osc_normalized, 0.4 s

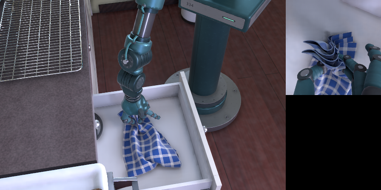R 625 -3 44, 0 0 -100, -90 43 0, 5, tips 0 -12 142, 35 78 145, 12 12 146, -12 10 145, -35 87 141. Camera 1185 483 1102, -50 -39 -77, -59 81 -3

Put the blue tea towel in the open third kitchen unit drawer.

[-0.022, -0.026, -0.162, 0.000, 0.000, 0.000, 1.00, 0.000, 0.000, 0.000, 0.000, 0.000, 0.000, 0.000, 0.000, 0.000, 0.000, 0.000, 0.000, 0.000, 0.000, 0.000]
